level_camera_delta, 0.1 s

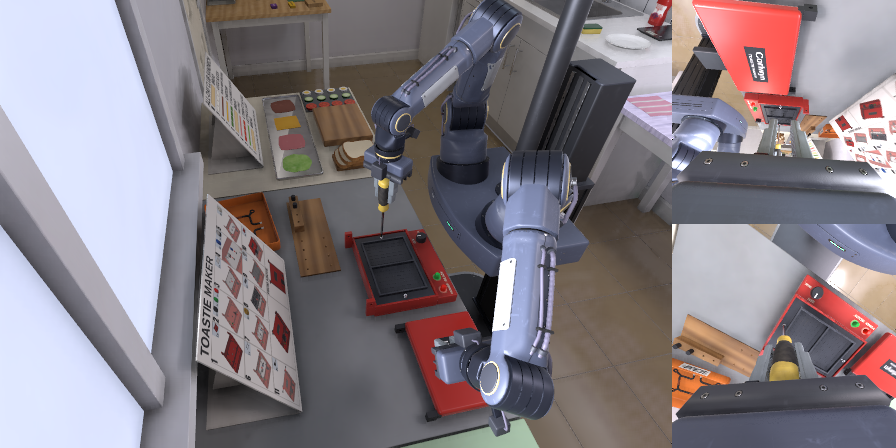R 119 675 821, 1 100 1, 75 0 -66, 29. L 197 684 403, -14 71 69, -98 0 -20, 18. Base. Camera 1691, -1 69 73, 100 1 0

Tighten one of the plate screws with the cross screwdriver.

R502499500500496501471 L500500500 B500500500
